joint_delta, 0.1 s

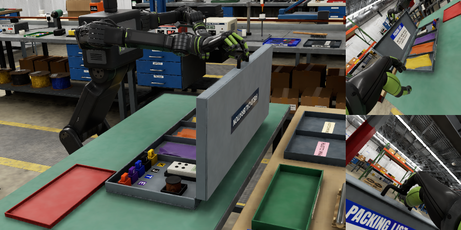R joints 105 46 -115 66 -15 -20 121, 775 -348 378, 82 0 -58, 57 0 82, 1, tips 15 35 124, 24 50 125, 5 51 124, -10 41 57, -21 41 53. L joints 88 73 -85 130 83 -42 11, 417 155 244, 17 -20 -97, -62 74 -26, 50, tips 15 -15 124, 24 -79 125, 6 -80 125, -10 -41 66, -21 -39 59. Torso joints 454. Base. Camera 1189 -1685 679, -43 84 -34, 90 44 -5

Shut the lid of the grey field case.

R510513494524508491491499t502518494i497489495m500494497r499501499l500501498 L500500500501500500501499t500500500i500500500m500500500r500500500l500500499 B500500500
